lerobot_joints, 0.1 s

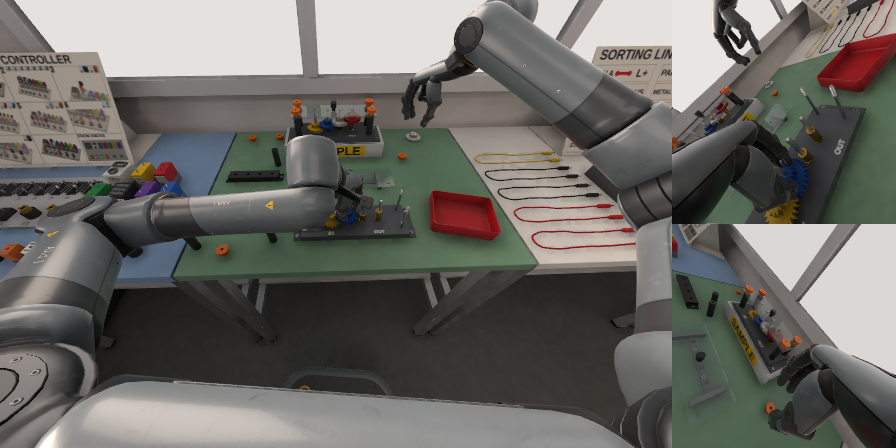R joints 76 57 -51 84 84 -70 7, 703 -168 977, -1 0 -100, 82 57 -1, 33, tips 17 22 124, 26 71 125, 6 72 125, -13 40 67. L joints 57 50 -60 133 42 -83 66, 484 -1 855, 0 0 -100, -92 39 0, 20, tips 17 -29 123, 25 -65 125, 6 -65 125, -14 -43 57. Torso joints 501. Base. Camera 126 4 1250, 62 4 -78, 6 -100 0
{"right_j1.pos": 75.9, "right_j2.pos": 56.8, "right_j3.pos": -51.3, "right_j4.pos": 83.6, "right_j5.pos": 84.2, "right_j6.pos": -70.4, "right_j7.pos": 7.3, "right_grip.pos": 34, "right_thumb_x.pos": 16.5, "right_thumb_y.pos": 22.4, "right_thumb_z.pos": 123.5, "right_index_x.pos": 25.8, "right_index_y.pos": 71.3, "right_index_z.pos": 124.5, "right_middle_x.pos": 5.6, "right_middle_y.pos": 71.9, "right_middle_z.pos": 124.6, "right_ring_x.pos": -13.1, "right_ring_y.pos": 40.3, "right_ring_z.pos": 66.5, "left_j1.pos": 57.2, "left_j2.pos": 50.1, "left_j3.pos": -59.9, "left_j4.pos": 132.9, "left_j5.pos": 42.3, "left_j6.pos": -83.3, "left_j7.pos": 66.1, "left_grip.pos": 20, "left_thumb_x.pos": 17.3, "left_thumb_y.pos": -28.6, "left_thumb_z.pos": 123.1, "left_index_x.pos": 25.1, "left_index_y.pos": -64.9, "left_index_z.pos": 124.5, "left_middle_x.pos": 5.6, "left_middle_y.pos": -64.5, "left_middle_z.pos": 124.5, "left_ring_x.pos": -13.6, "left_ring_y.pos": -43.2, "left_ring_z.pos": 56.7, "t1.pos": 501.4, "forward.pos": 0.0, "left.pos": 0.0, "turn_left.pos": 0.0}

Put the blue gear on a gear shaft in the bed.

{"right_j1.pos": 75.9, "right_j2.pos": 56.8, "right_j3.pos": -51.3, "right_j4.pos": 83.5, "right_j5.pos": 84.3, "right_j6.pos": -70.4, "right_j7.pos": 7.3, "right_grip.pos": 34, "right_thumb_x.pos": 16.6, "right_thumb_y.pos": 22.2, "right_thumb_z.pos": 123.5, "right_index_x.pos": 25.4, "right_index_y.pos": 71.5, "right_index_z.pos": 124.5, "right_middle_x.pos": 5.6, "right_middle_y.pos": 72.0, "right_middle_z.pos": 124.6, "right_ring_x.pos": -13.3, "right_ring_y.pos": 40.7, "right_ring_z.pos": 67.0, "left_j1.pos": 57.3, "left_j2.pos": 50.1, "left_j3.pos": -59.9, "left_j4.pos": 132.9, "left_j5.pos": 42.3, "left_j6.pos": -83.3, "left_j7.pos": 66.1, "left_grip.pos": 5, "left_thumb_x.pos": 17.8, "left_thumb_y.pos": -34.0, "left_thumb_z.pos": 122.3, "left_index_x.pos": 25.1, "left_index_y.pos": -61.2, "left_index_z.pos": 123.4, "left_middle_x.pos": 5.6, "left_middle_y.pos": -62.0, "left_middle_z.pos": 123.7, "left_ring_x.pos": -13.5, "left_ring_y.pos": -43.3, "left_ring_z.pos": 56.7, "t1.pos": 501.4, "forward.pos": 0.0, "left.pos": 0.0, "turn_left.pos": 0.0}
